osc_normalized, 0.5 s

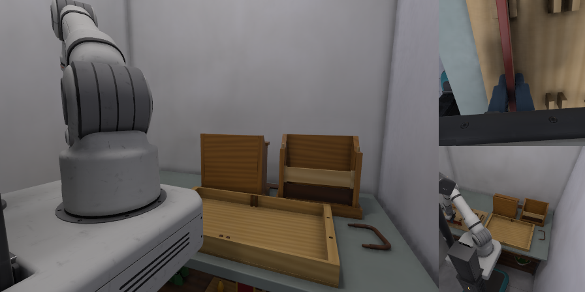R 291 481 41, 0 0 -100, 100 8 0, 9. Base. Camera -180 -320 343, 88 46 -15, 46 -89 -1

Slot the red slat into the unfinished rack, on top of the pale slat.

[0.001, 0.001, 0.093, 0.000, 0.000, 0.000, 1.00, 0.000, 0.000, 0.000]
